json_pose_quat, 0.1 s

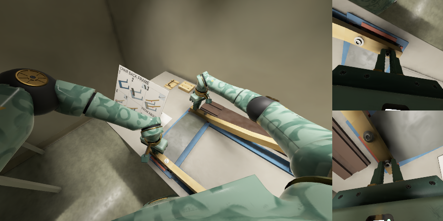R 568 -338 68, 0 0 -100, -29 96 0, 19. L 346 -22 70, -1 0 -100, 68 73 -1, 12. Base. Head -14 49. Camera 129 -19 611, 64 -16 -75, -25 -97 0
{"right": {"position": [0.568, -0.338, 0.068], "rotation": [0.001, 0.148, -0.989, 0.000], "gripper": 0.019}, "left": {"position": [0.346, -0.022, 0.070], "rotation": [0.003, -0.365, -0.931, 0.003], "gripper": 0.012}, "base": [0.000, 0.000, 0.000], "head": [-0.248, 0.851]}

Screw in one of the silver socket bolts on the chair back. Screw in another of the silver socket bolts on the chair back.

{"right": {"position": [0.567, -0.338, 0.068], "rotation": [0.001, 0.250, -0.968, -0.001], "gripper": 0.010}, "left": {"position": [0.345, -0.020, 0.069], "rotation": [0.008, -0.261, -0.965, -0.001], "gripper": 0.027}, "head": [-0.249, 0.851]}
